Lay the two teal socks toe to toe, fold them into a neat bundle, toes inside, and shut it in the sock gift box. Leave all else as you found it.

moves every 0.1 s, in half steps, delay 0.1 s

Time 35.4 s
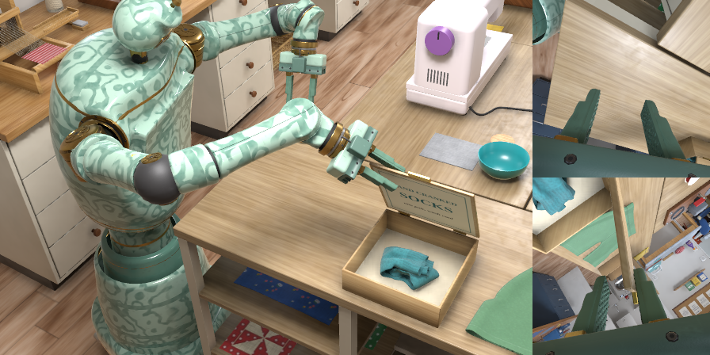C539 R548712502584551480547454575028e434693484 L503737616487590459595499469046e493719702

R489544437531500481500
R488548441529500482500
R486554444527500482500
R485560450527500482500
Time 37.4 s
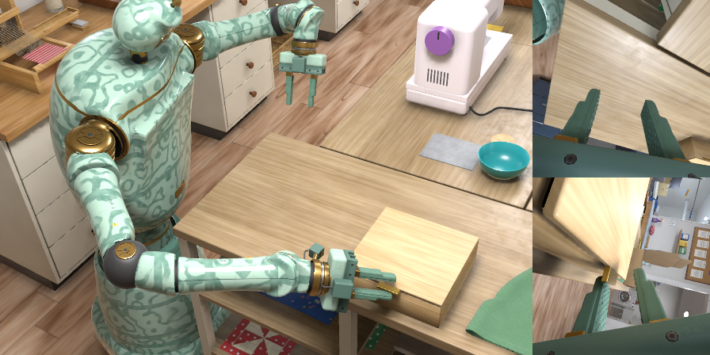C539 R544750473597525501523410536028e417726473 L503737616487590459595499469046e493719702

R500504502
R498504502
R498506500
hold
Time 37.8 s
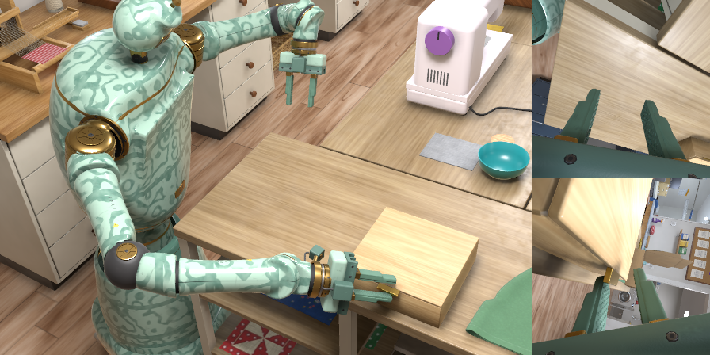C539 R544751473597525501523409536028e418727473 L503737616487590459595499469046e493719702

hold
hold
R482494502500500500540
R462488502500500500540
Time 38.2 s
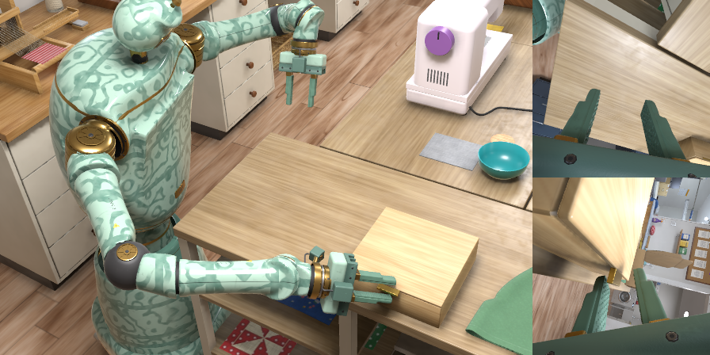C539 R543751473597525501523409536028e416728473 L503737616487590459595500469046e493719702

R443476502500500498540
R431466504
R425456504
R427446503
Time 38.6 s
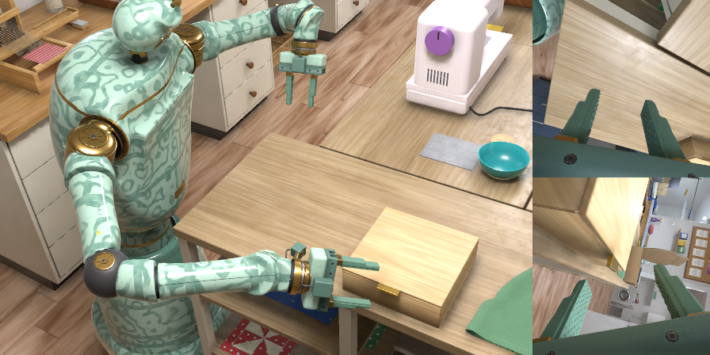C539 R531746473597524501522409536070e402728469 L503737616487590459595500469046e493719702

R431442504
R438444505
R448454505
R462466502
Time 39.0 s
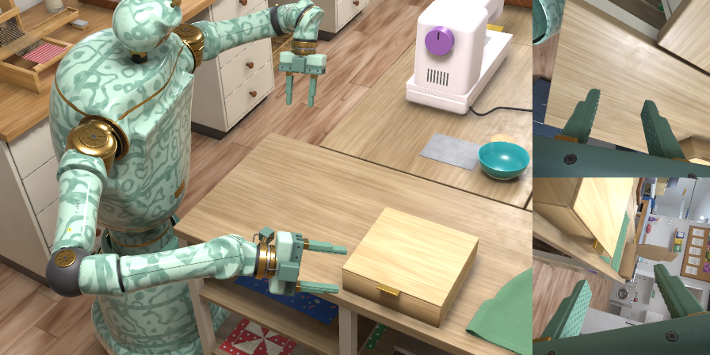C539 R516735474597524501522409536070e389721466 L503737616487590459595500469046e493719702

R478480501
hold
hold
hold
